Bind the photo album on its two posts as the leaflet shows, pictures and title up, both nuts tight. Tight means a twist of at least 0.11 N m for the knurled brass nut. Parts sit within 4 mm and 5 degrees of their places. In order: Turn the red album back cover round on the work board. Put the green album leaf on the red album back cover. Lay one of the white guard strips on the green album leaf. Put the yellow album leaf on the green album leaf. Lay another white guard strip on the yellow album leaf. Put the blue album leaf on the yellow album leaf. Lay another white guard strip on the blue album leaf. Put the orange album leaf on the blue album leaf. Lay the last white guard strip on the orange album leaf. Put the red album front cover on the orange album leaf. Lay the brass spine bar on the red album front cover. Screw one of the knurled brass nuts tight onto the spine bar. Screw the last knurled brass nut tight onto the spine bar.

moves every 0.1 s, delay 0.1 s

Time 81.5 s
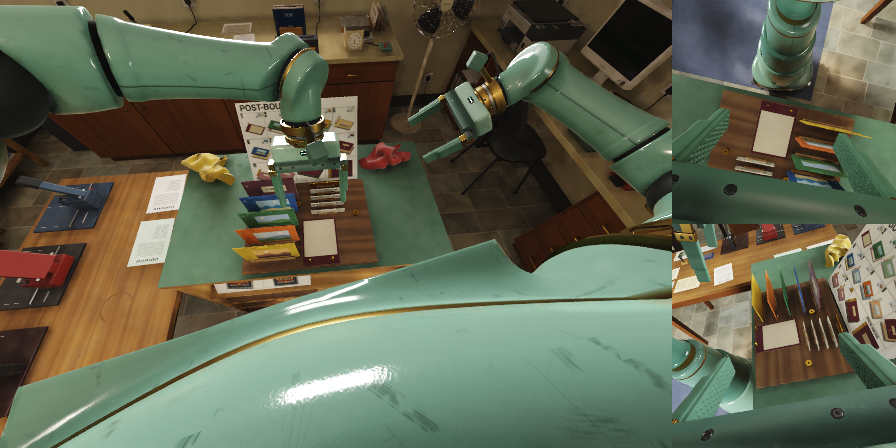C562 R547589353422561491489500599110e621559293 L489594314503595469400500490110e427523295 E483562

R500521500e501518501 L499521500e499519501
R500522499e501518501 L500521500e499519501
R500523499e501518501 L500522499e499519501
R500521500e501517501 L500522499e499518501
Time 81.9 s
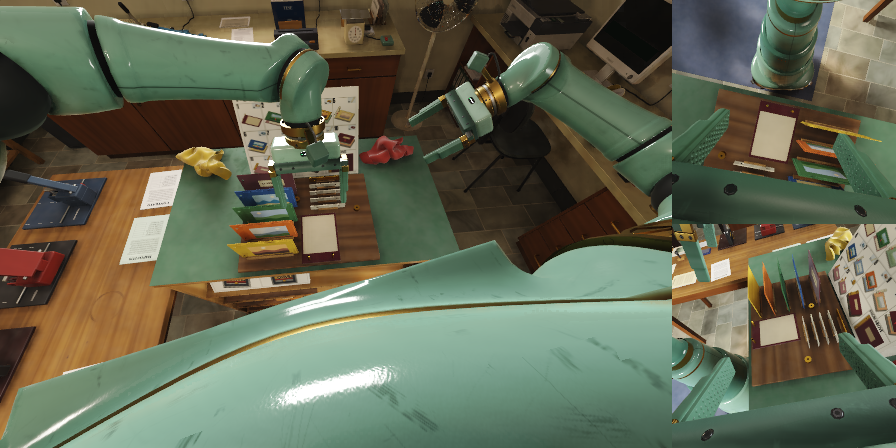C562 R547589353422561492489500599110e621558292 L489594314503595469400500490110e427523295 E483562

R500520500e501517501 L499521500e499517501
R500521499e501517501 L500521500e499518501
R499522499e501517501 L500521500e499518501
R500520500e501516501 L500520500e499517501
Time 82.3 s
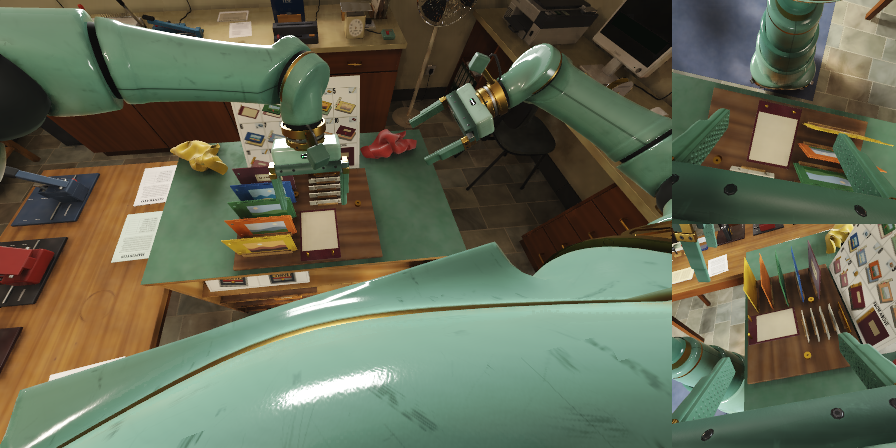C562 R547590352422561491489500599110e622557291 L490595313503595469400500490110e427524294 E483562

R500518500e501515501 L500519500e498516501
R500518499e502514501 L500518499e498516501
R500521499e502516501 L499521499e498518502
R500523500e501518501 L499523500e498519502
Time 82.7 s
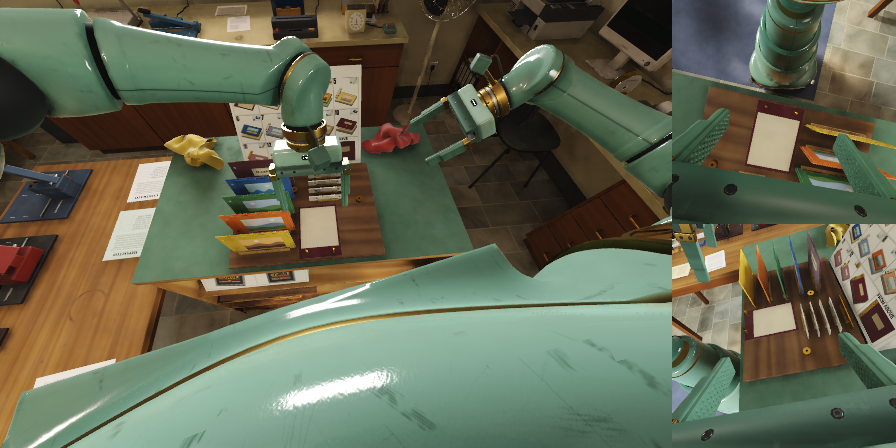C562 R548589351422561492489500599110e623556290 L490594312503595469400500490110e427523294 E483562

R500522500e501516501 L500522500e499518502
R500519500e502514501 L500519500e499516502
R500520499e502515501 L500520499e498517502
R500520499e502515501 L500520499e498518503
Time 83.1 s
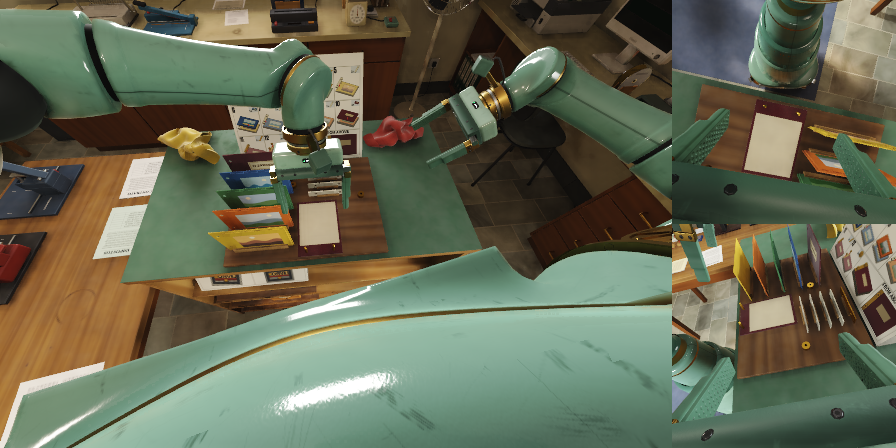C562 R548589349422561492489500599110e624555289 L490594310503595469400500490110e427523294 E483562

R500521499e502515501 L500521500e498518503
R500520499e502515502 L500520499e498518503
R499517500e502514502 L500517499e497516503
R500512500e502510502 L499513500e498512502
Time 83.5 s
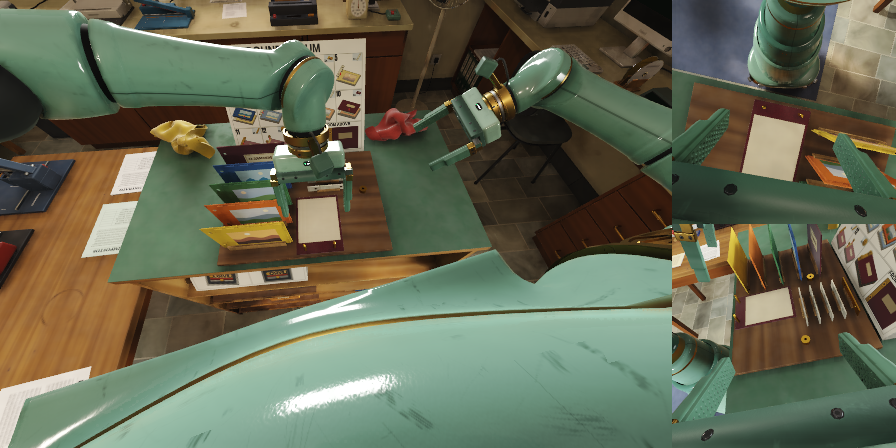C562 R549588347422561492489500599110e625553287 L491593308503595469400500490110e426523293 E483562

R500508499 L500509499e498506501
R500505499 Le501502501
hold
R500502499
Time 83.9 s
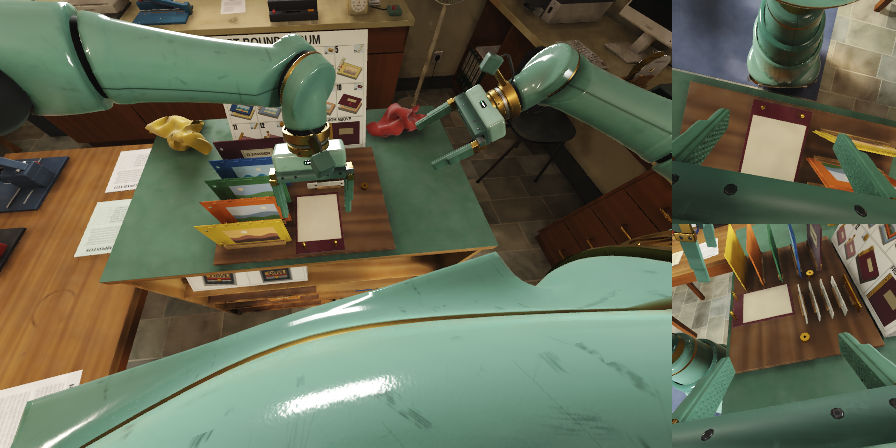C562 R549587347422561492489500599110e626552287 L491592307503595469400500490110e426522293 E483562

hold
hold
hold
E506490
E519468
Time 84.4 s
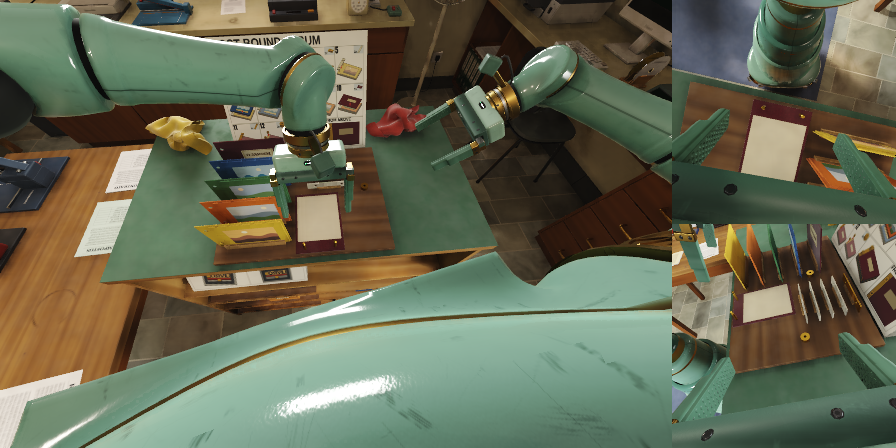C562 R549587346422561492489500599110e626552287 L491592307503595469400500490110e426522293 E483562

E534445
E540435
E532448
hold
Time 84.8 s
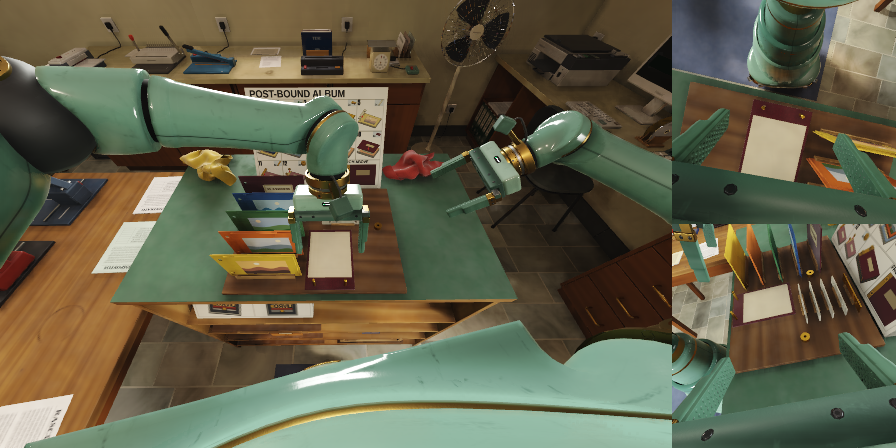C550 R564591335421561502503500600110e632555266 L501596304499595469400500504110e435526298 E491550

hold
hold
hold
hold
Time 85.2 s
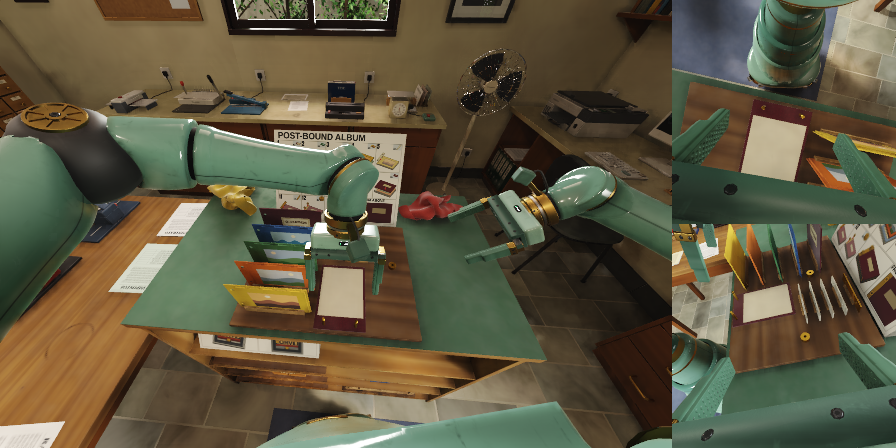C546 R568592331421561506507500600110e633557259 L504597303498595469400500508110e438527300 E493546

hold
L499508500500500500490
L499517500
L498530499
L497541499
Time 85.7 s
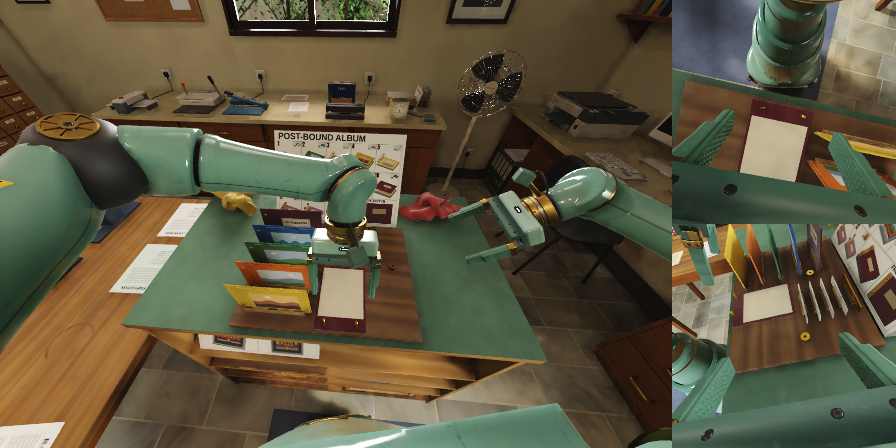C546 R568592331421561506507500600110e633557259 L504604303498595469400500508100e438532301 E493546

L497546499
L497547499
L498542497
L498535496
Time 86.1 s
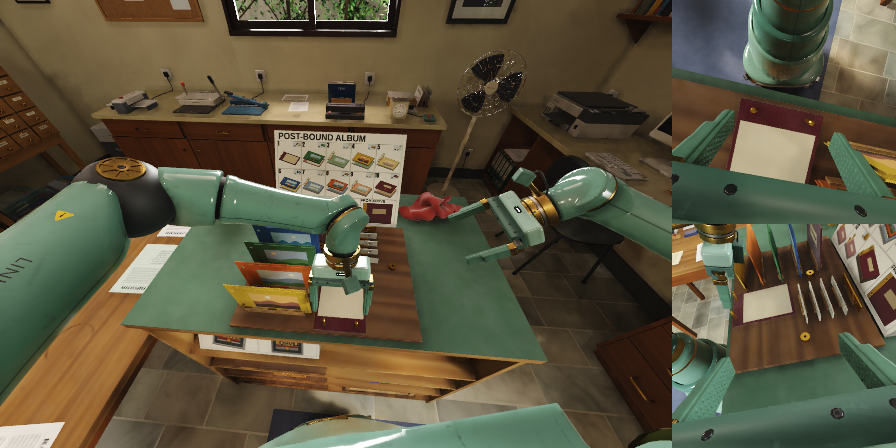C546 R568592331421561506507500600110e633557259 L503624302498595469400500508100e440544301 E493546

L499528495501500500500
L499522495
L499515495
L500509497
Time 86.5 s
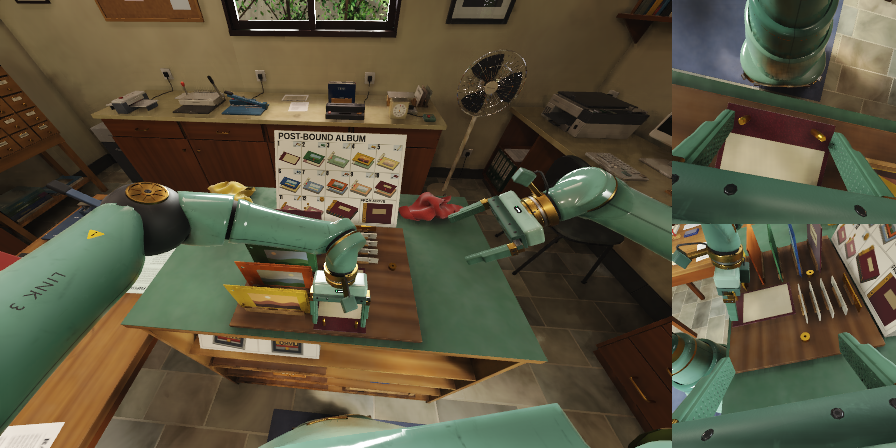C546 R568592331421561506507500600110e633557259 L502633301498595469400500508100e441550300 E493546

L500505498
hold
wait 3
L499501500
L498501501
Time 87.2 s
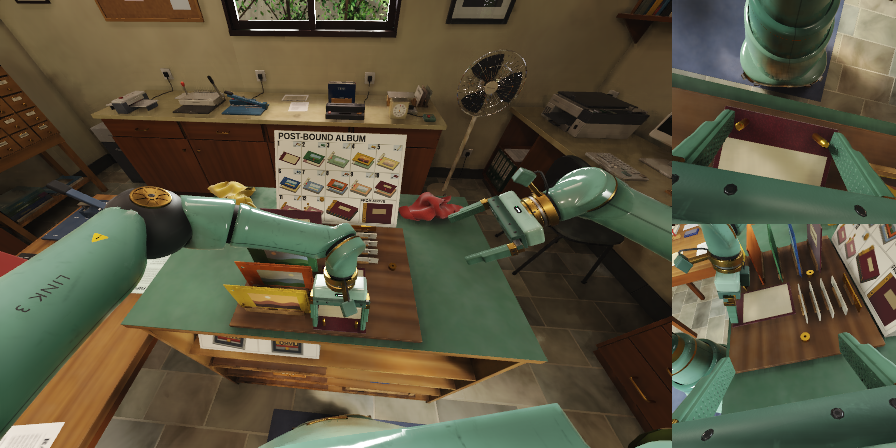C546 R568592331421561506507500600110e633557259 L502634300498595469400500508100e441550300 E493546

L498501501
hold
L499501499
hold
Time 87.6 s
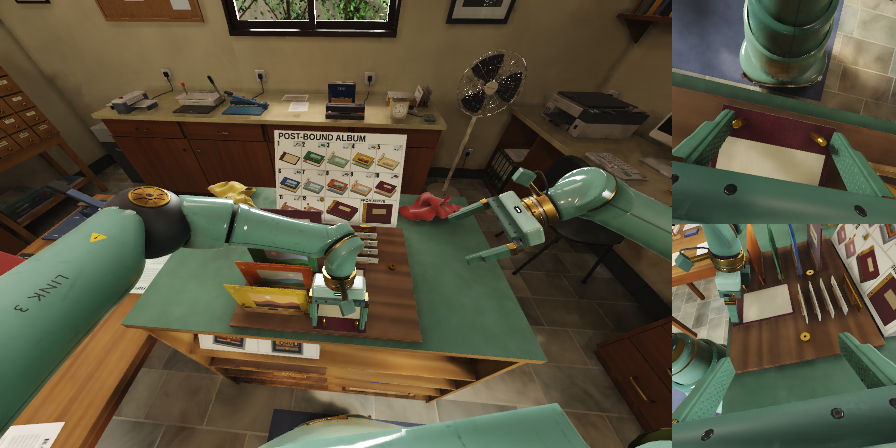C546 R568592331421561506507500600110e633557259 L502634301498595469400500508100e440550300 E493546

L500501500500500500460
L500501500500500500460
L500501499500500500460
L500501499500500500490
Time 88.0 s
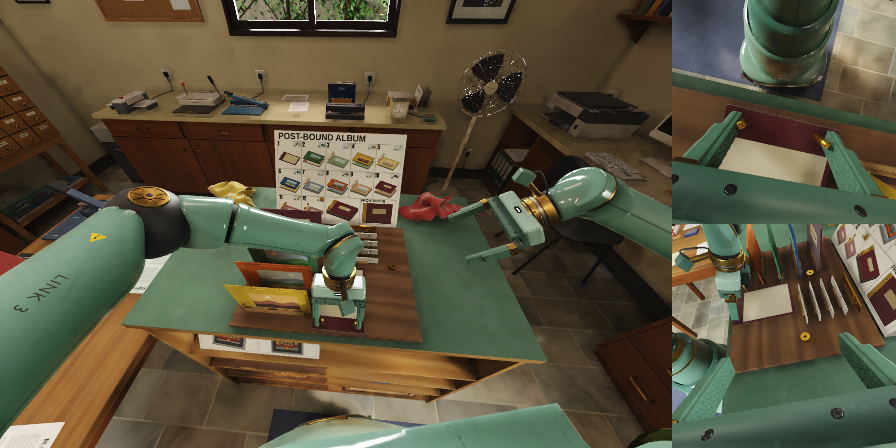C546 R568593331421561506507500600110e633557259 L502634301498595469400500508083e440550300 E493546

L500501500500500500490
L500501500500500500490
hold
L500498499
L501494499
L505489499500498500500
L511486499500495501500
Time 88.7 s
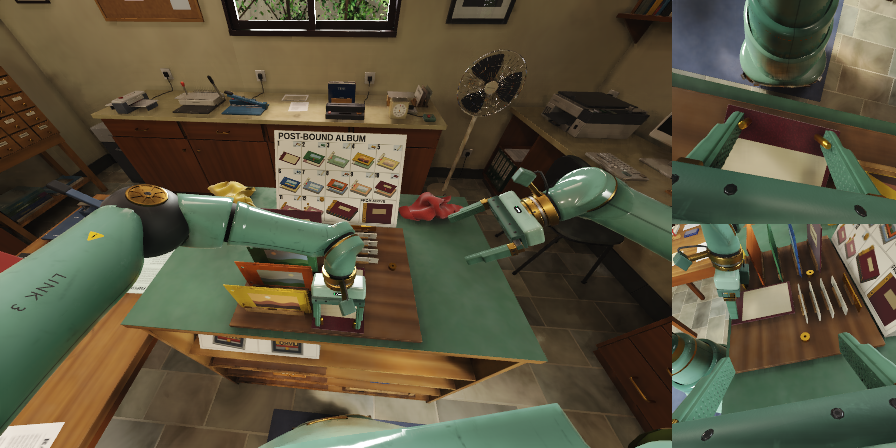C546 R568592331421561506507500600110e633557259 L502632300498595469400500508082e440549300 E493546

L520488500500490501500
L528492500500485500500
L532496499500482500500
L531497500501481500500
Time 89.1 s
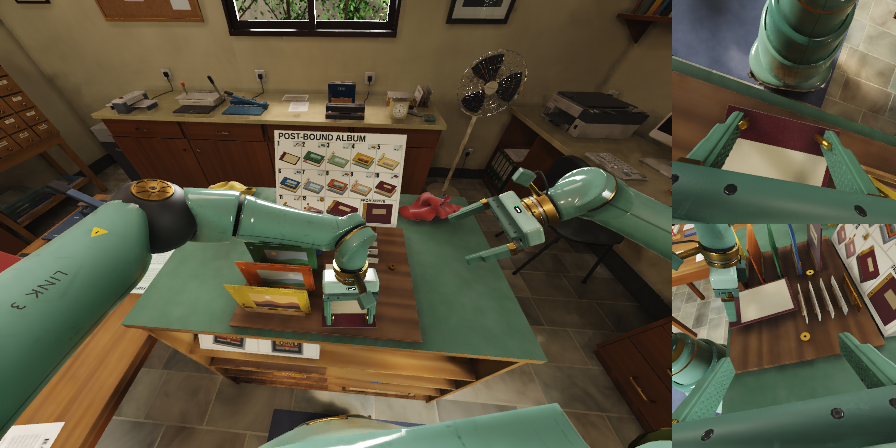C546 R568593331421561506507500600110e633557259 L512627300502595469401499490082e446549300 E493546

L527499501501481500500
L523500503500481499500
L521501504500482499500
L520501504501482500500
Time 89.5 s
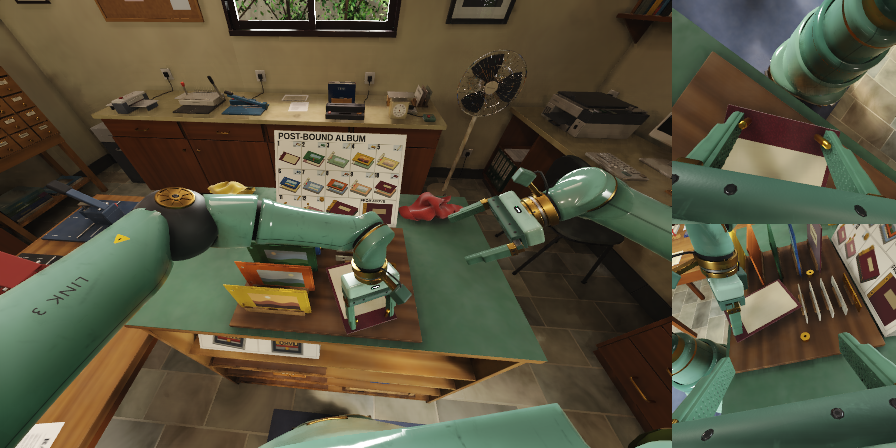C546 R568592331421561506507500600110e633557259 L523627301512595471408500462082e451552299 E493546

L517501505501481501500
L516500507500481500500
L514501508500482500500
L512501508501482500500
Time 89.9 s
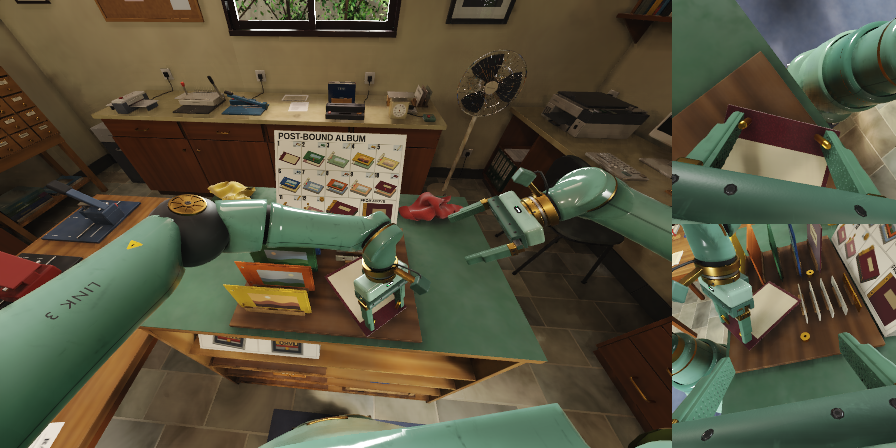C546 R568592331421561506507500600110e633557259 L531626303519595475422499437082e454553298 E493546

L510501508501481500500
L508501509501481500500
L506501511500481500500
L505500511500482500500
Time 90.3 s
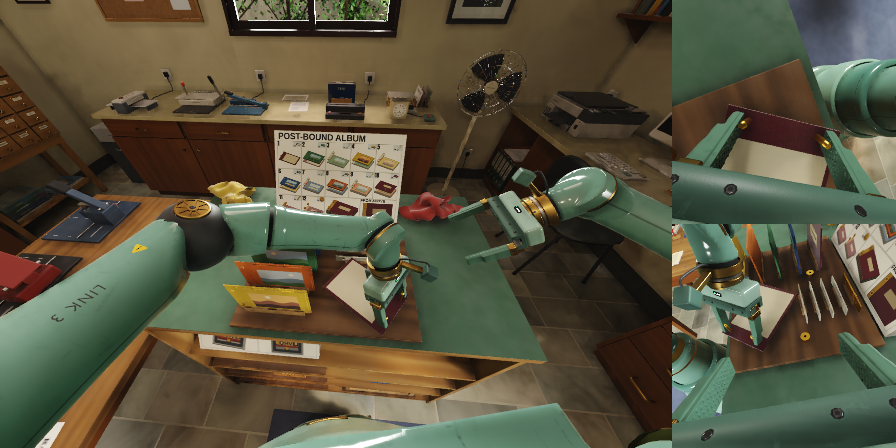C546 R568592331421561506507500600110e633557259 L535627307525595482443500418082e454555298 E493546

L503501511500482500500
L500501512501481501500
L497501513501481501500
L496501512500482500500
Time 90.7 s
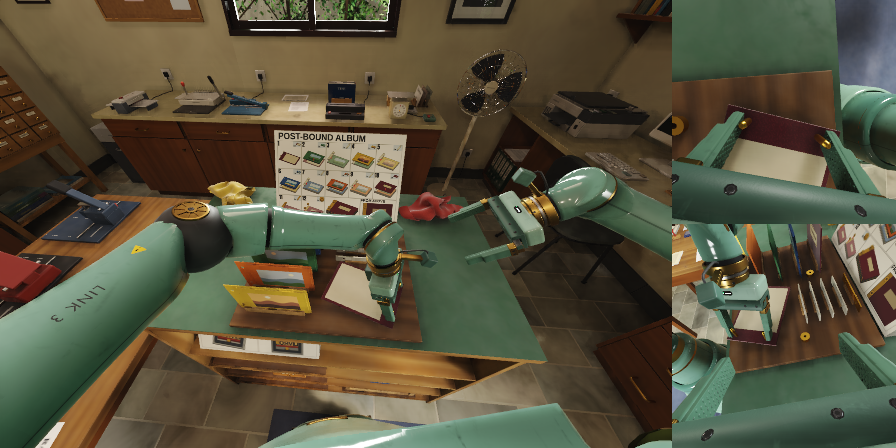C546 R568593331421561506507500600110e633557259 L536627313529595490469500405082e453555298 E493546

L497501512500482500500e493502501
L498501513500481501500
L501501513500481501500
L505500513501482500500
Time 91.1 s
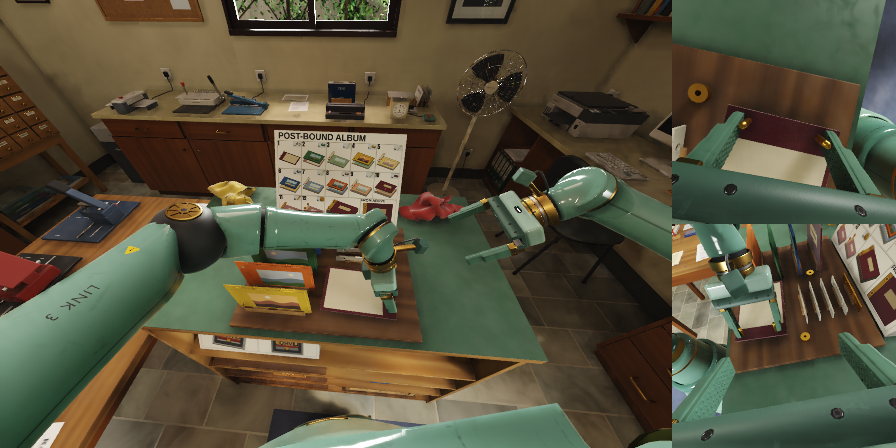C546 R568592331421561506507500600110e633557259 L535626318531595498497499400082e451556298 E493546

L506501511501482500500
L504501511501481501500
L502501512500481501500
L499500512500481501500
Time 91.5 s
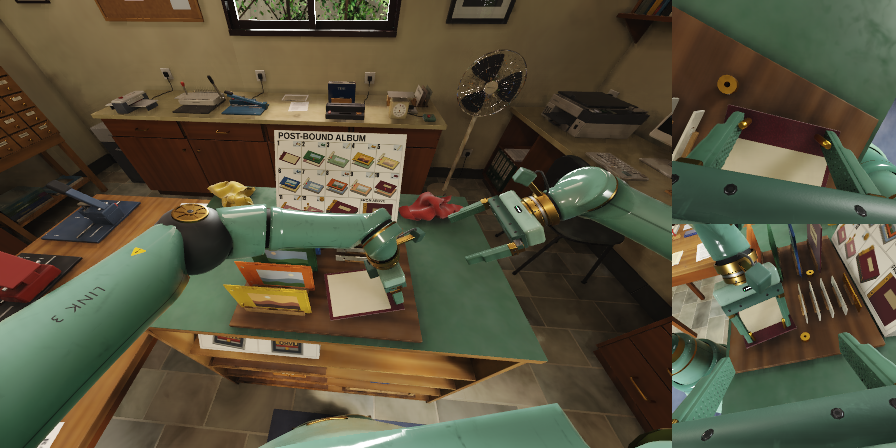C546 R568592331421561506507500600110e633557259 L537626323530595508525500403082e454556298 E493546

L497501511500482500500
L496501511501482500500
L494501511500481501500
L492500510500481501500
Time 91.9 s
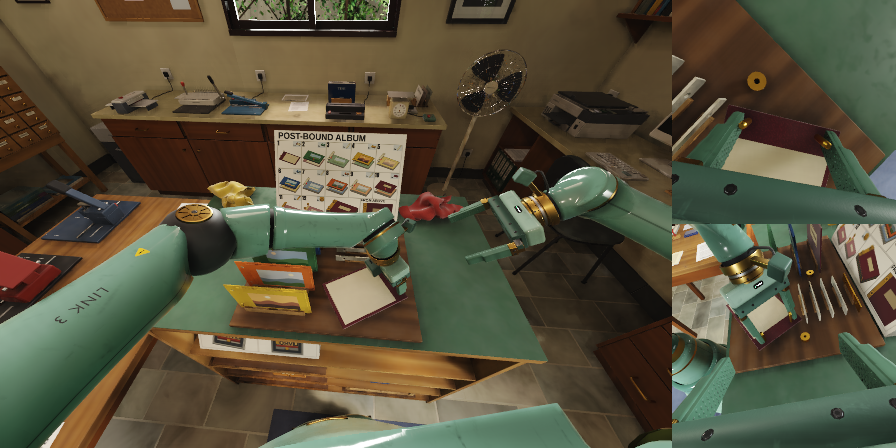C546 R568592331421561506507500600110e633557259 L536626329527595516551500414082e455556297 E493546

L490500509500482501500
L487501509500482501500
L485501509500481500500
L484501508500481500500
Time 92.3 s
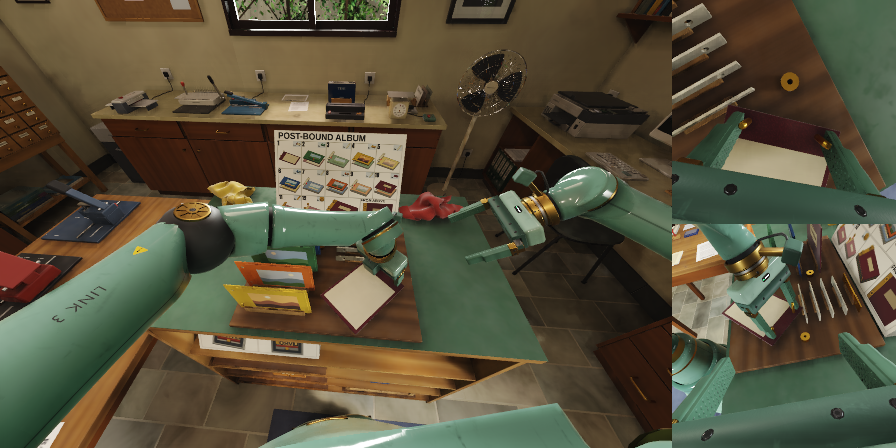C546 R568592331421561506507500600110e633557259 L531626333521595522573500432082e453555298 E493546

L482501507500482501500
L481501506500482501500
L480502506500481501500
L481503505500482501500
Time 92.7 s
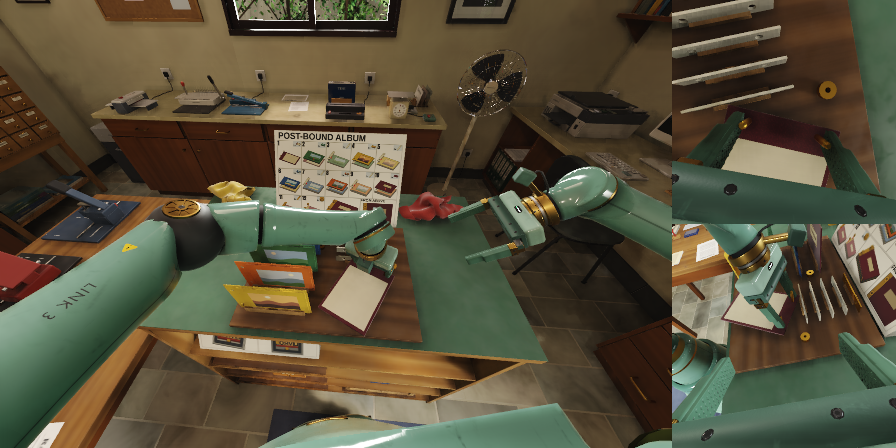C546 R568592331421561506507500600110e633557259 L524626336514595528590500456082e449555299 E493546

L487503503500487501500
hold
hold
L493503501500492500500
